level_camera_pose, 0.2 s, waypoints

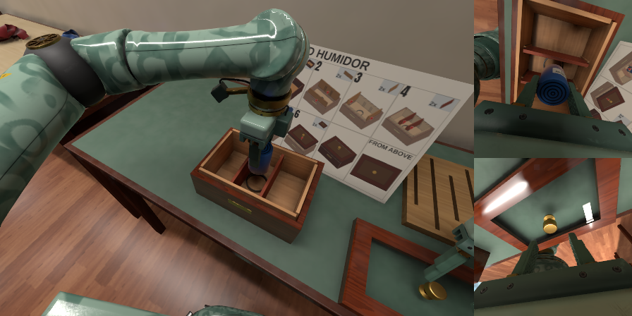R 355 380 36, -29 91 -29, 71 0 -70, 56. L 51 319 278, 0 100 0, 49 0 87, 49. Base. Camera 469, 0 77 64, 100 0 0
R589595259471591471571500430056 L513580320500600500549500587049 B500500500

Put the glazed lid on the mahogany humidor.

R589600259 L513587319500600500549500587039
